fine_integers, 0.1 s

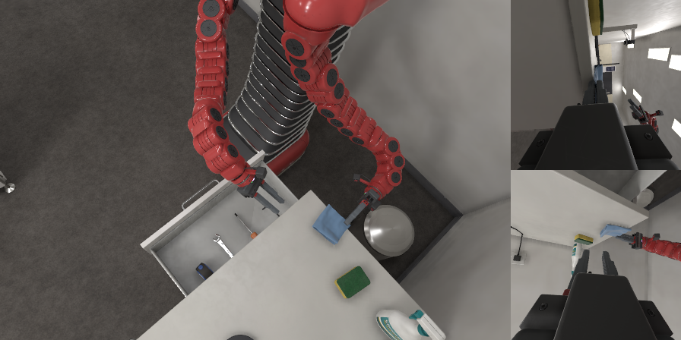R 424 452 323, -28 77 -57, -93 -36 -3, 25. L 236 634 176, 100 7 -1, 1 0 100, 3. Camera 739 561 1395, -29 -21 -93, -75 66 9
42368,45186,32254,-19777,13343,10078,2472,23633,63445,17608,11806,12671,12552,314

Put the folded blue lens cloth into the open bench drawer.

42366,45166,32270,-19775,13342,10082,2472,23558,63413,18948,12332,13258,12150,492
